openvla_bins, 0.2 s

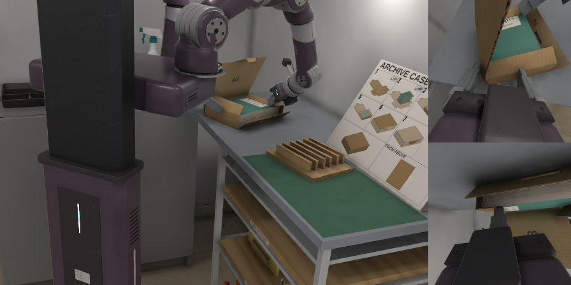R 201 -143 1681, -40 28 87, -85 23 -47, 0. L 0 -142 1640, 61 41 68, 37 61 -70, 81. Base. Camera 552, 5 -92 -38

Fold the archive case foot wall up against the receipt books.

128 128 128 128 128 128 1 135 122 129 114 118 108 226 128 128 128
